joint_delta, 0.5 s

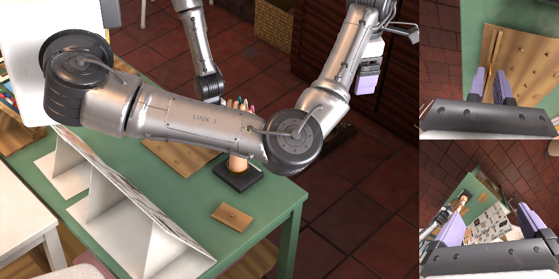R joints 75 21 -56 84 71 -115 54, 590 -122 560, 0 0 -100, 0 -100 0, 94. L joints 55 42 -126 86 50 -35 -161, 339 305 45, 0 0 -100, -82 -57 0, 20. Torso joints 622. Camera 157 -1083 1350, 9 71 -69, 99 -14 -2

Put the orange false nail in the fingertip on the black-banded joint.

L498497500494502503498480
